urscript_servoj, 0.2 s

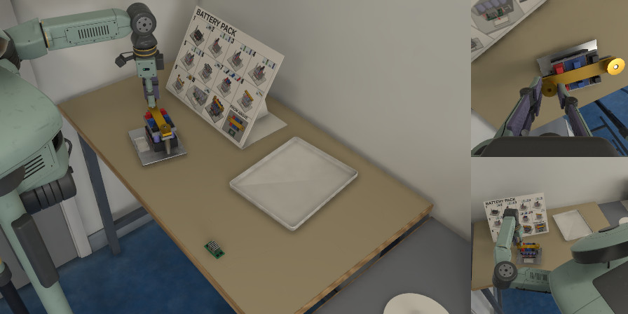R joints -71 110 86 102 69 89 -163, 693 153 127, 0 0 -100, -74 -67 0, 28. Torso joints 619. Base. Camera -98 -732 925, 60 44 -67, 59 -81 0
servoj([-1.2474, 1.9243, 1.5074, 1.7729, 1.2105, 1.5608, -2.8446])
rq_move(195)
set_torso([0.619])
set_base([0.000, 0.000, 0.0000])

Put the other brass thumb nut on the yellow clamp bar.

servoj([-1.2476, 1.9185, 1.5148, 1.7777, 1.2175, 1.5528, -2.8469])
rq_move(252)
set_base([0.000, 0.000, 0.0001])
